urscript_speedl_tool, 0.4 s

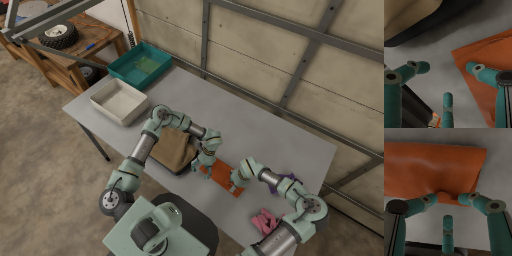R 215 1082 380, -12 99 3, 40 8 -91, 39, tips 0 -27 147, 24 13 147, -24 14 147. L 51 1103 463, -20 94 -28, 56 34 76, 65, tips 0 40 147, 35 -20 147, -35 -21 147. Base. Camera 1959, 0 83 56, 100 0 0

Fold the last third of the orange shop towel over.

speedl(in_tool([0.011, -0.008, 0.010, 0.16, -0.34, 0.01]), a=5) # right
rq_move(185) # right
set_thumb([0.000, 0.000, 0.000]) # right
set_index([0.000, 0.000, 0.000]) # right
set_middle([0.000, 0.000, 0.000]) # right
speedl(in_tool([-0.001, 0.000, 0.000, 0.00, 0.00, 0.00]), a=5) # left
rq_move(138) # left
set_thumb([0.000, 0.000, 0.000]) # left
set_index([0.000, 0.000, 0.000]) # left
set_middle([0.000, 0.000, 0.000]) # left
set_base([0.000, 0.000, 0.000])
